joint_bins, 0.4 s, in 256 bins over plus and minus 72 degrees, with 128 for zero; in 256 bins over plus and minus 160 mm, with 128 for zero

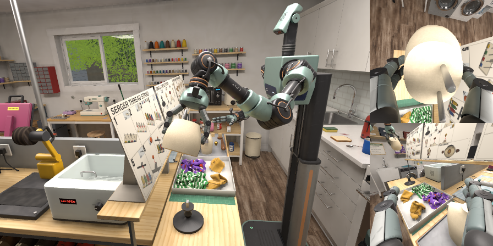R joints -33 33 109 137 -43 -25, 390 -189 261, 64 77 0, 77 -64 0, 126, tips 0 -75 146, 12 74 147, -12 74 147. L joints 46 49 80 15 -107 158, 551 657 481, 23 49 -84, 97 -5 24, 100, tips 0 61 146, 12 -56 147, -12 -56 147. Torso joints 931. Base. Camera 475 1219 692, 13 -95 -29, -99 -12 -4

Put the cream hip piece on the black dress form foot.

128 128 128 128 128 128 255 128 128 128 128 128 128 128 128 128 118 123 117 130 127 133 173 128 128 128 128 128 128 128 128 128 128 128 128 128
